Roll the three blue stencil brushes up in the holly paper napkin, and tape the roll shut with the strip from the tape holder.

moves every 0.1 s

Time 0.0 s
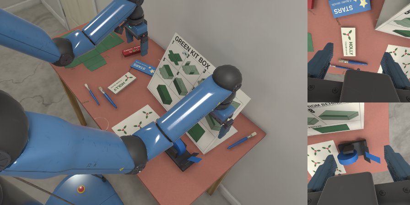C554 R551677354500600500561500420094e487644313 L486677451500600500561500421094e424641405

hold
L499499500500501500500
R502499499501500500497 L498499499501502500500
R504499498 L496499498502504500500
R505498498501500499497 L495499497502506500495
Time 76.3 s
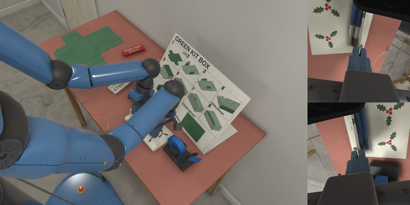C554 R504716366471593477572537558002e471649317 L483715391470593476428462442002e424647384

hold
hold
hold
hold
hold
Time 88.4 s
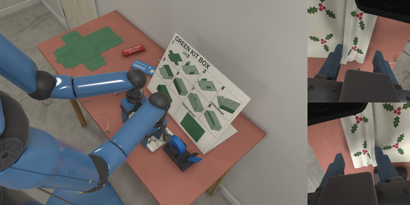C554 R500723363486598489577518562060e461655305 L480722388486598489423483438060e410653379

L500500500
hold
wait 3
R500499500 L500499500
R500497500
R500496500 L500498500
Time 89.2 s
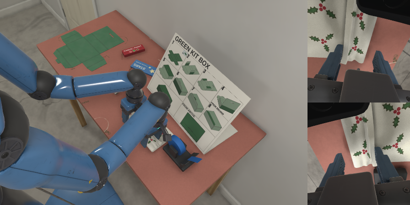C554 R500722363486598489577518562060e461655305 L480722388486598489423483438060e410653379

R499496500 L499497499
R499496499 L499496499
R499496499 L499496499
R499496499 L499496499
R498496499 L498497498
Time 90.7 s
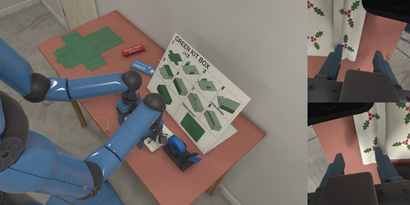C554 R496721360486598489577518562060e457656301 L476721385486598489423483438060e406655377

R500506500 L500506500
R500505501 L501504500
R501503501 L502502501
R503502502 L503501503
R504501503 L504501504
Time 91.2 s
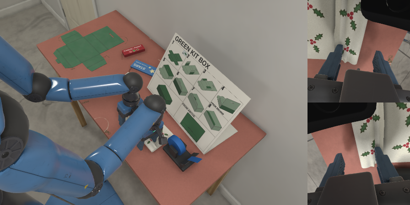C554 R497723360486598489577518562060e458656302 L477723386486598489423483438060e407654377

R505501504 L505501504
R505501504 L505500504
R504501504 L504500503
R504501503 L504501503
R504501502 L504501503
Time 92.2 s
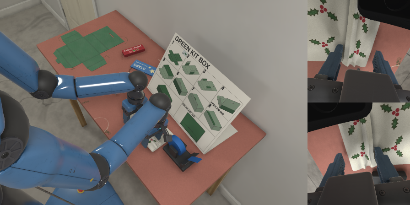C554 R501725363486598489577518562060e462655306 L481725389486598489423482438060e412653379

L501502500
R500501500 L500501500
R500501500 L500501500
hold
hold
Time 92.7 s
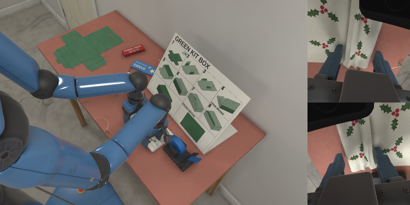C554 R501726364486598489577518562060e462655307 L481726389486598489423483438060e412653379

hold
hold
R500497500 L500497500
R500494500 L500494500
R500491500 L500491500
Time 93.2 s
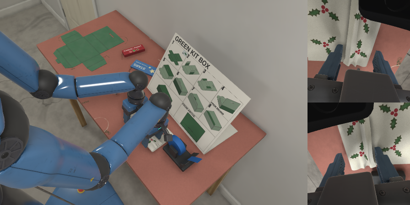C554 R501724364486598489577518562060e462655306 L481724389486598489423483438060e412653379

R501489500500500500497 L500490501500500500497
R502490501 L501490502500500500507
R503493502500500499488 L503492503500500500490
R506495505 L506495505
R509496508501500499483 L509497507501500499482
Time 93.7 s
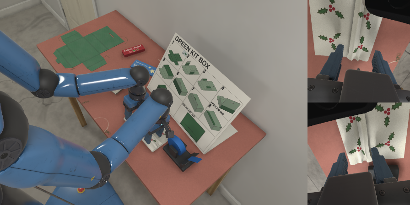C554 R503720365487599489577517562041e462654307 L483720391487599490423483438053e413652380

R512497510502500498500 L512498509501500498500
R513499511502500498493 L514498511502500498485
R514499512502500498500 L514498511502500498500
R513500511502501498497 L513499511502500498500
R513501511502501498500 L513501511502500498500
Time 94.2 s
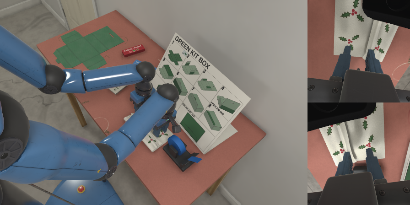C554 R511720371491599493578512562029e467652312 L491719397490599493423488438031e419650382

R513503511501500498500 L513503511502500497496
R513504510501500498500 L513505510
R512505509502500498496 L511507509501500498500
R510507507502500498500 L509508507
R506508505 L506508505501500499500
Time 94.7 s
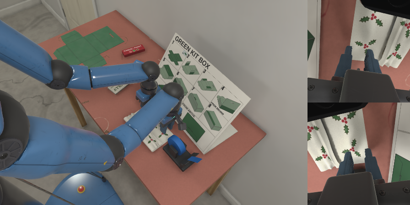C554 R517723376494600495578508562025e471650317 L497723402494600495422492438027e425647384

R504508503 L504508503
R502508502 L502509502501500499503
R500508500 L501508501
R500506500 L500505500500500500500
L500502499500500500495
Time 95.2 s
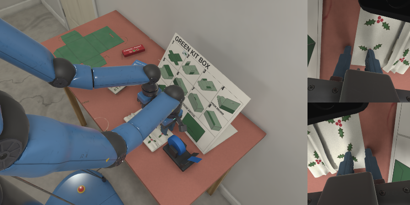C554 R518727377494600495578508562025e473648319 L498727403494600496422493438030e427645385

hold
hold
L500499500500500500505
hold
hold
hold
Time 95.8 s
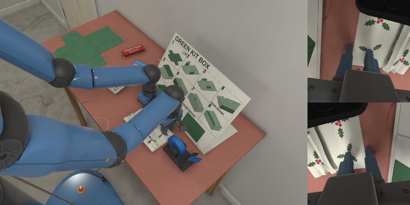C554 R518727377494600495578507562025e473648319 L498727402494600496422493438025e427645385

R500500500 L500501500
R500501500 L500502501
R501502501 L500502500
R501502501 L500502500
R500502500
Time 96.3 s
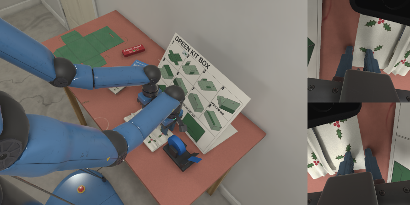C554 R518728377494600495578507562025e473648320 L498728403494600496422493438025e427645385

R500502500 L500501500
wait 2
R500501500
hold
R500501500500500500495 L499500500500500500495
hold
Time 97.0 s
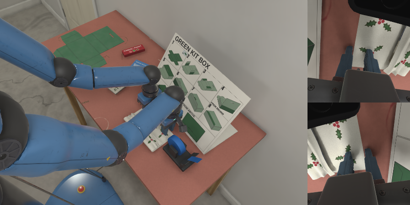C554 R518728377494600496578507562025e473648320 L498728403495600496422493438025e427645385

L500500500
R500501500500500500505 L500500500500500500505
hold
hold
R500500500500500500496 L501500500500500500496
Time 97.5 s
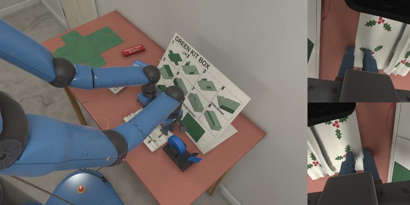C554 R518728377494600495578507562020e473648320 L498728403495600496422493438020e427645385

hold
hold
hold
hold
L499500500500500500497
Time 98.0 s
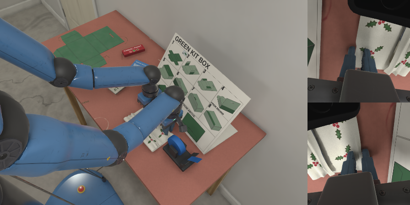C554 R518728378494600495578507562015e473648320 L498728403495600496422493438016e428645385

hold
hold
L500500500
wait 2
L500500500500500500505
hold
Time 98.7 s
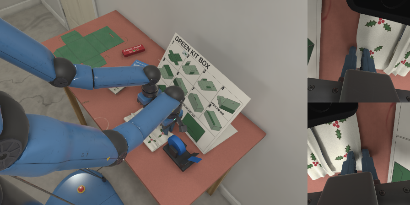C554 R518728377494600495578507562015e473648320 L498728403495600496422493438013e427645385

hold
L500500500500500500497
hold
hold
hold
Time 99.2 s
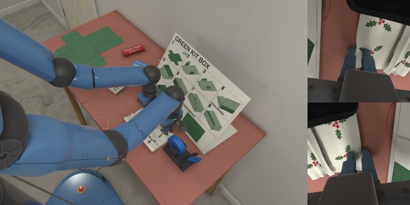C554 R518728377494600495578507562015e473648320 L498728403495600496422493438015e427645385

hold
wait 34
R500500500500500500496 L500501500500500500496
hold
L500501500500500500496
hold
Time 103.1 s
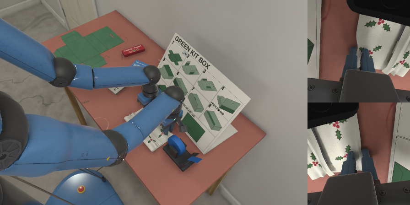C554 R518728377494600495578507562012e473648320 L498728403495600496422493438011e428645385

R500500500500500500497 L500501500500500500497
hold
L500501500500500500504
hold
hold
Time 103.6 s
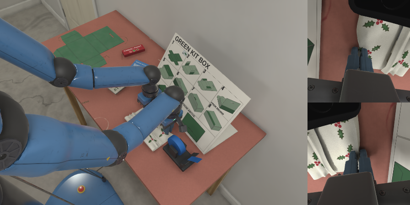C554 R518728377494600496578507562007e473648320 L498728403494600496422493438006e428645385

hold
R500501500500500500505
hold
hold
R500500500500500500497
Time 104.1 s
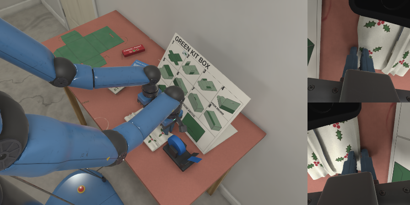C554 R518728377494600496578507562012e473648320 L498728403495600496422493438010e428645385

R500500499500500500497 L499501500500500500503
L499501500500500500503
R500500500500500500497 L500501500500500500503
R500501500500500500505 L500501500500500500503
L500501500500500500497
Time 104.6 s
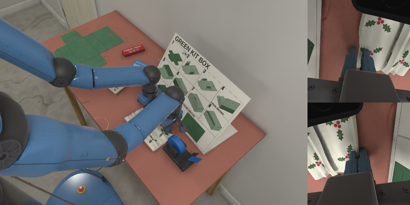C554 R518728377494600496578507562008e473648320 L498728403495600496422493438013e428645385

hold
L500501500500500500497
hold
hold
hold
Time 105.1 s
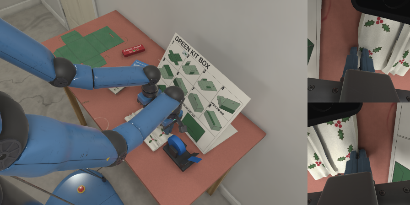C554 R518728377494600496578507562005e473648320 L498728402495600496422493438010e428645385

hold
L500501500500500500503
L500501500500500500503
L500501500500500500497
hold
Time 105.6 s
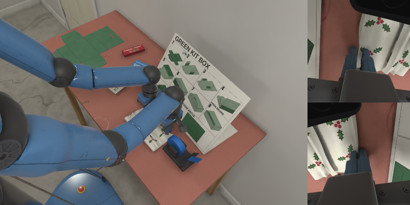C554 R518728377494600496578507562005e473648320 L498728402495600496422493438013e427645385

L500501500500500500497
hold
hold
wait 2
L500501500500500500503
L500501500500500500503
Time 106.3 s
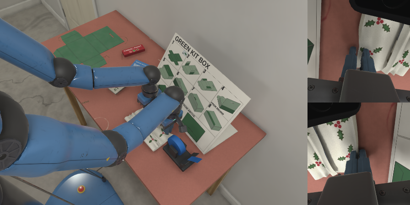C554 R518728377494600496578507562005e473648320 L498728402495600496422493438012e427645385

L500501500500500500497
hold
L500501500500500500497
L500501500500500500497
L500501500500500501497
L500501500500500500497
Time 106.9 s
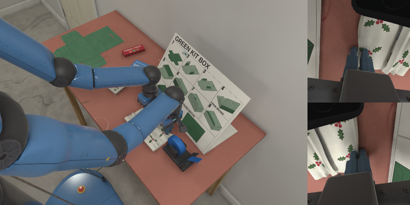C554 R518728377494600496578507562005e473648320 L498728402494600496422493438009e428645385

hold
hold
L500501500500500501505
R501500501500500500497 L500501500500500501497
hold
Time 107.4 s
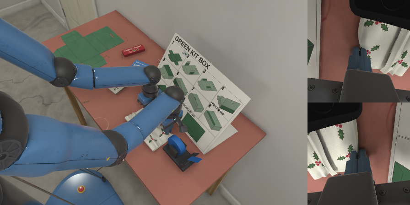C554 R518728377494600496578507562005e473648320 L498728402494600496422493438002e428645385

R500501500
L500501500500500500505
hold
hold
R500501500500500500505
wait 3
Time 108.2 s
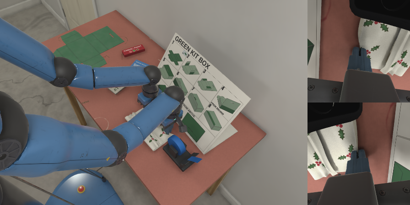C554 R518728377495600496578507562002e473648320 L498728402494600496422493437002e428644385

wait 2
R500499500 L500499500500500499500
R499496499501500499500 L500497500
R499494499501500498500 L499494500501500499500
R498492499501500498500 L499492499502500498500
R497491498502500497500 L498491498502500497500
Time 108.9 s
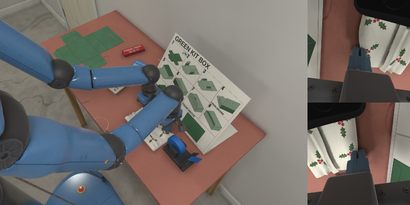C554 R518727377496600497578505562002e471649317 L498727402496600497422494437002e425646384

R497491498503500497500 L497490498503500497500
R497490498504500496500 L497490497504500496500
R496489497504500495500 L495490496504500495500
R494490495504500495500 L494490496504500494500
R494491495504500494500 L494490495504500494500
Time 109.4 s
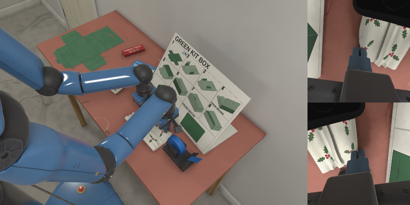C554 R516720375505600504578493562002e464653309 L496721401505600504422506437002e415651380

R494491495504500494500 L494491495505500495500
R494491495505500495500 L494491495505500495500
R494493495505500495500 L494492495504500494500
R493495494504500494500 L493494495504500494500
R493496494504500494500 L493496494505500494500
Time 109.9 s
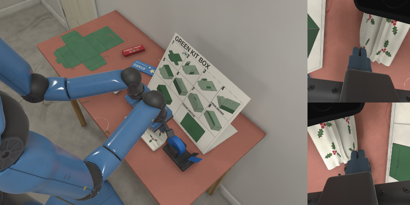C554 R512716373516598512577480561002e456657300 L492716398516598512424520438002e404655377

R492496494505500494500 L493496494505500494500
R492497494505500494500 L492497494505500495500
R493497494505500494500 L492498494504500495500
R493498495504500495500 L493499494504500494500
R493499495504500495500 L493499494505500494500
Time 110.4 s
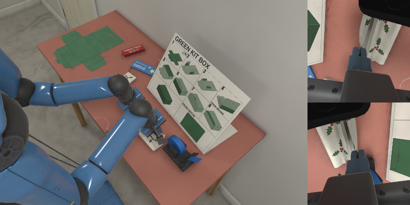C554 R508714369527594521574466558002e449658290 L488714394526594521427533441002e393657374

R494499494505500494500 L493499494505500494500
R494500494505500494500 L493500495504500494500
R494500495505500494500 L493501496504500494500
R494501495505500494500 L494501496505500495500
R495502495504500494500 L495501496505500495500
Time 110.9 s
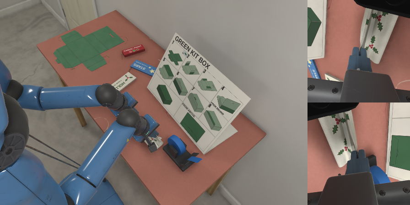C554 R505714366537588529569453555002e443657280 L484715392536589529431546444002e383658373

R495502496504500495500 L495502495505500494500
R495502496505500495500 L495502496505500494500
R495502496505500494500 L494502496504501494500
R494502496504500494500 L495503496504501494500
R494503496504500495500 L496503497504500495500
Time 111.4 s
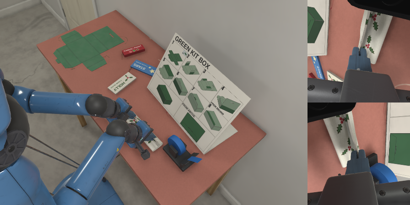C554 R502716364546581536564442550002e440656272 L481716389546581536437558449002e375658373

R495504497504499496500 L497503497504500496500
R497503498503499496500 L497503497503500496500
R498503498502500497500 L497503498502500496500
R498503499502500497500 L498503499502500497500
R499502499502500498500 L498502499502500498500
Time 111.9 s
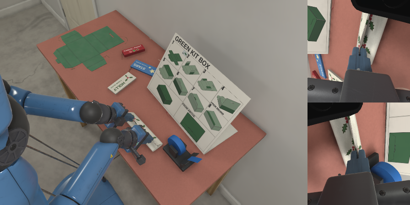C554 R500717363551576540559435548002e439655267 L480717388551576540441565452002e372657374

R499501499502500499500 L498501499
R500500499501500499500
hold
R500500500
hold
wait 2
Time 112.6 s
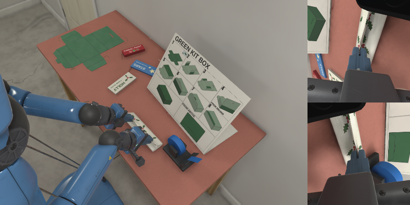C554 R500718363552574542558433546002e439655266 L479718388552575541442566453002e371657375

R500500500500500499500 L500501500501500499500
R499501499501500498500 L500501500502500498500
R498503499502500498500 L499502499502500497500
R498504499503500497500 L498503498503500497500
R498503498503500496500 L497503498503500497500
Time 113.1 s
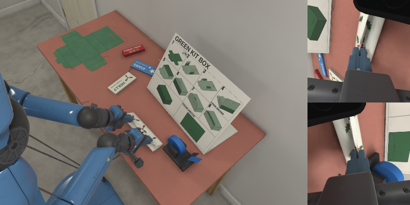C554 R499719362555571544556430545002e439655265 L479719387555571544444570455002e370657375

R498503498503500496500 L498502498503500496500
R497503498503500497500 L498503497503500496500
R496503497503500497500 L497504497503500496500
R496503497503500496500 L496503498503500496500
R496502498503500496500 L496503498502500497500
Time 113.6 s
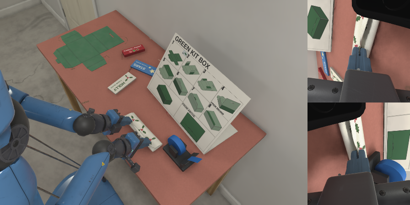C554 R498721361560565548550424540002e439654262 L478721386560564548450576460002e369657376

R497502497502500497500 L497502498502500498500
R498502498502500498500 L498502498502500498500
L499501499
hold
hold
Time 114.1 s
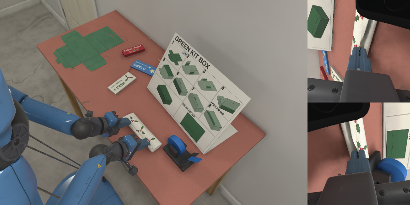C554 R497722360562561549548421538002e440654261 L477722385561562549452579461002e369657377

hold
hold
hold
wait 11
L500500500500500500514
hold
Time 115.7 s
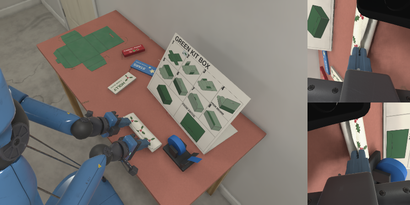C554 R497722360562561549548421538002e440654261 L477722385561562549452579461002e369657377

hold
hold
hold
hold
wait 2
L498498498
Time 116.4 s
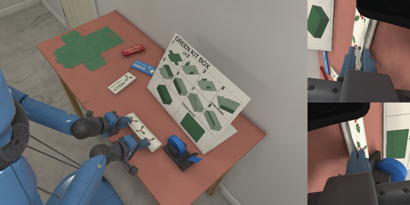C554 R497722360562561549548421538002e440654261 L477721385561562549452579461016e369657377

L496496496
L494494495
L492492494499500501500
L492491493497500503500
L492491494495500506500
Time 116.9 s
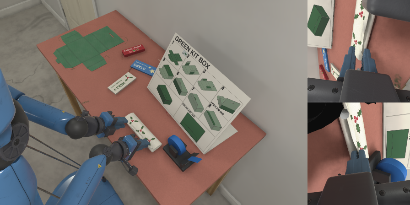C554 R497722360562561549548421538002e440654261 L473718382560564548450577460016e366656379

L496492497494500507500
L500493499494500508503
L502493500494500508500
L502493500494500508497
L503494501494500508500
